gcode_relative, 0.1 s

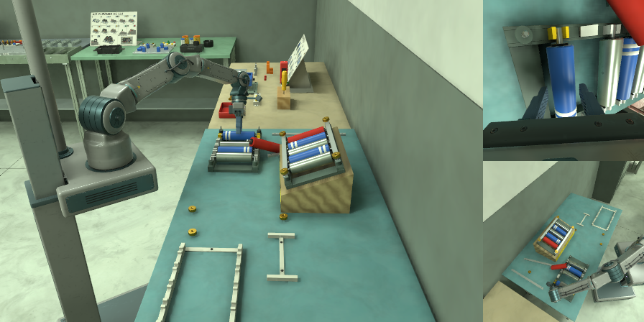R 652 179 901, -26 -36 -90, -52 -73 44, 50. Base. Camera -189 -1313 1637, 44 77 -46, 86 -51 -3

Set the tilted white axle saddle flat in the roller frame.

G91 G1 X0.7 Y0.5 Z14.4 A0.5 B0.0 C0.5 S50.0
